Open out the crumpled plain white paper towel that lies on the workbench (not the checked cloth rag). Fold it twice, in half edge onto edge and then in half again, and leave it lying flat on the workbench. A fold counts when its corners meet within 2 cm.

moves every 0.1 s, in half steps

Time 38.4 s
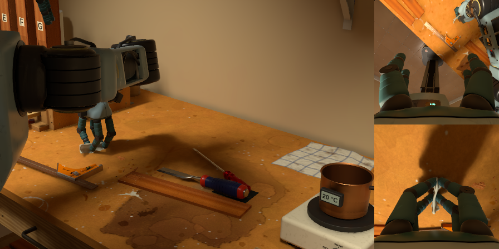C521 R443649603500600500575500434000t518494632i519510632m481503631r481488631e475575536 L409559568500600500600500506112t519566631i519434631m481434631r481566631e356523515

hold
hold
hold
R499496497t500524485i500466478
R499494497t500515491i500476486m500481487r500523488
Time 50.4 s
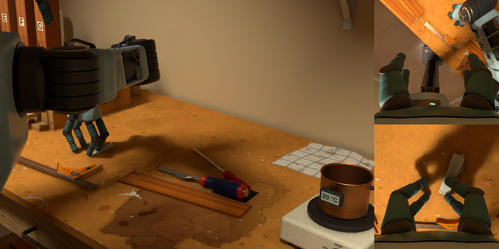C521 R436650599500600500588500452029t518477631i519523631m481524631r481477631e475576536 L408559568500600500600500506112t519566631i519434631m481434631r481566631e356524515

hold
R499504497
Ri500502501
Rm500500501
R499492497i500503501
R499474497e501482503
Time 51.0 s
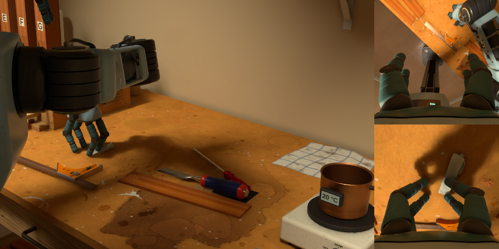C521 R436650599500600500588500452029t518477631i519522631m481523631r481477631e475576536 L408559568500600500600500506112t519566631i519434631m481434631r481566631e357524515

R503458497500502500500i500503501
R507446498502504501500i500501501
R514448497500512500500i500499500
R522458499500524500500
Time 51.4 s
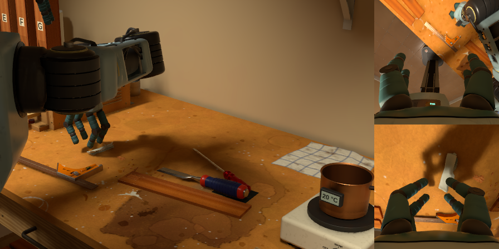C521 R437643599500600500587500450031t518477631i519525632m481524632r481477631e478571535 L408559568500600500600500506112t519566631i519434631m481434631r481566631e356524515

R528468499500534500500
R533476501500540500500
R529480502500536500500
R519488500
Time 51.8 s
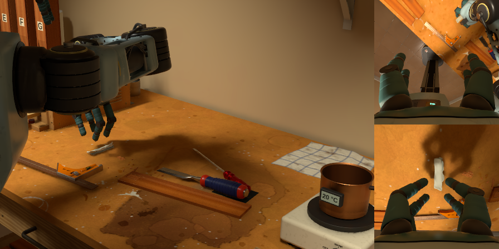C521 R443638599500600500575500434031t518477631i519524631m481524632r481477631e481569534 L408559568500600500600500506112t519566631i519434631m481434631r481566631e356524515

hold
hold
hold
R496512511500494500500
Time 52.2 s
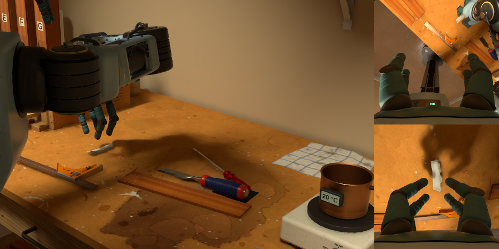C521 R444638599500600500572500430031t518477631i519524631m481524632r481477631e482569534 L408559568500600500600500506112t519566631i519434631m481434631r481566631e356524515

R498524525500488500500
R497534537500482500500
R497536539501482498500
R498536529501486498500
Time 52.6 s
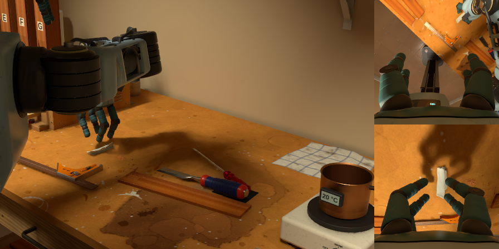C521 R444643605499600499577500436031t518477631i519524631m481524632r481477631e475572536 L408559568500600500600500506112t519566631i519434631m481434631r481566631e356524515

R499532515
R502528501
R504524495
R505522493
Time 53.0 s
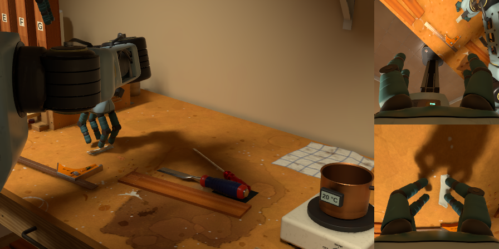C521 R444648607500600499579499439031t518477631i519524631m481524632r481477631e471575537 L408559568500600500600500506112t519566631i519434631m481434631r481566631e356524515

R502520494
R501512496
hold
hold
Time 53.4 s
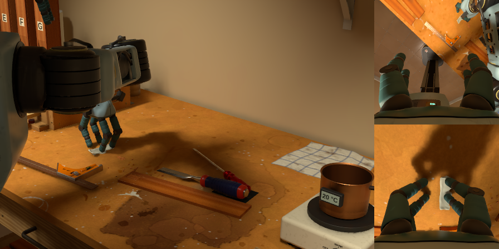C521 R445650606500600499579499439030t518477631i519523631m481523631r481477631e471576537 L408559568500600500600500506112t519566631i519434631m481434631r481566631e356524515

Rm500501500
hold
hold
R499486497i500501500
R497468497
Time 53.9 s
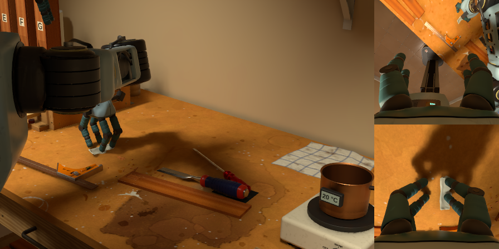C521 R445649606501600499579499439030t518477631i519523631m481523631r481477631e471576537 L408559568500600500600500506112t519566631i519434631m481434631r481566631e357524515

R498452493
R497444486502502501500
R496446464500512500500
R493450449500522500500
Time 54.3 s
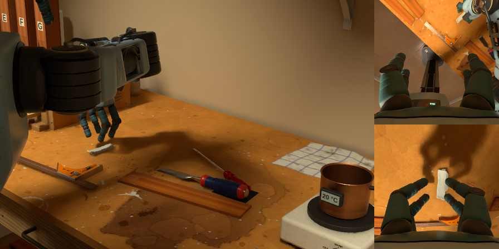C521 R444641604500600500577500436031t518477631i519524631m481524631r481477631e476572536 L408559568500600500600500506112t519566631i519434631m481434631r481566631e356524515

R495466454500522500500
hold
R498492489
hold
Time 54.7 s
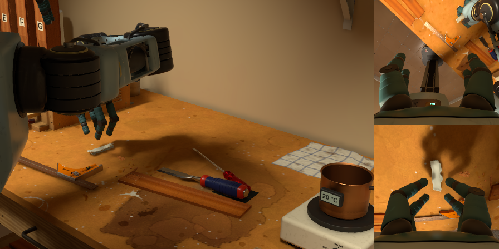C521 R444638599500600501572500430031t518477631i519524631m481524631r481477631e482569534 L408559568500600500600500506112t519566631i519434631m481434631r481566631e356524515

R497498497
hold
R499488496t500488500i500512500m500512500r500487500
R499470497t500476500i500524500m500524500r500476500
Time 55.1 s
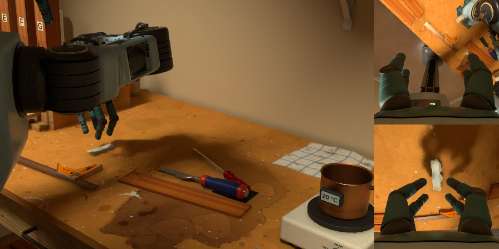C521 R444637599500600500572500430042t518470631i519529631m481529631r481471631e482569534 L408559568500600500600500506112t519566631i519434631m481434631r481566631e356524515

R499452497t500466500i500534500m500534500r500466500
R498444495t500469500i500528501m500529501r500471501
R498436487i500520499m500521499r500479499
R500430477i500512499m500512499r500488499
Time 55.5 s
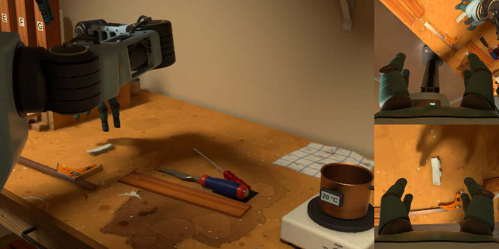C521 R444628598500600501572500430109t518435631i519561632m481562632r481438632e483565533 L408559568500600500600500506112t519566631i519434631m481434631r481566631e356524515

R502422458
R503418439
R506416424
R507416415
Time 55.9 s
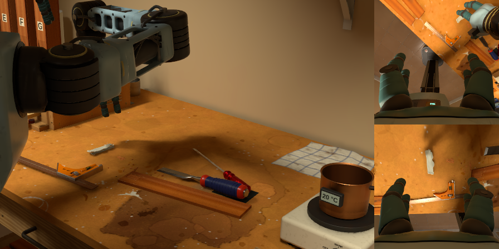C521 R445615589500600501572501430111t518434631i519566631m481566631r481434631e491560529 L408559568500600500600500506112t519566631i519434631m481434631r481566631e356524515

R505430427
R502456452
R499480478
hold
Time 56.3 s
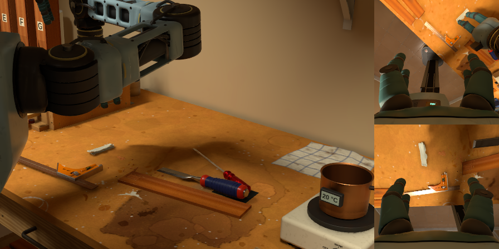C521 R445608582500600501572500430111t518434631i519566631m481566631r481434631e497557525 L408559568500600500600500506112t519566631i519434631m481434631r481566631e356524515

hold
hold
hold
hold
